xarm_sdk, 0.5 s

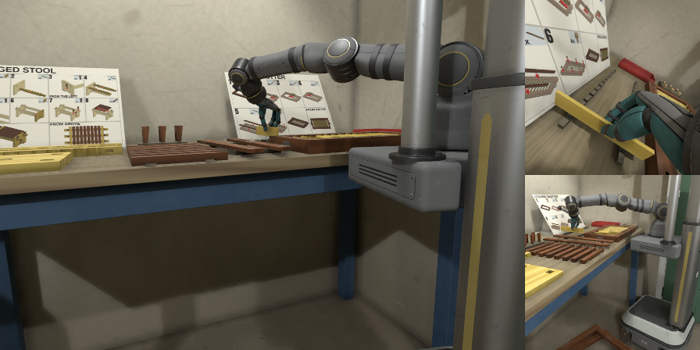R 551 320 855, 33 4 -94, 22 -97 3, 2, tips 13 32 105, 18 47 105, 4 47 105. Base. Camera -605 500 893, 98 -13 -17, -14 -99 -2
arm.set_servo_cartesian([550.6, 320.3, 855.0, 178.1, -19.4, 13.5])
arm.set_gripper_position(18)
arm.move_thumb(12.9, 32.4, 104.7)
arm.move_index(18.4, 46.5, 105.4)
arm.move_middle(3.8, 46.9, 105.3)
base.move(0.0, 0.0, 0.0)

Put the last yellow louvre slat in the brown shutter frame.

arm.set_servo_cartesian([550.9, 320.0, 890.1, 178.0, -19.4, 13.4])
arm.set_gripper_position(0)
arm.move_thumb(13.8, 42.9, 101.1)
arm.move_index(17.7, 40.3, 103.2)
arm.move_middle(3.9, 43.1, 103.5)
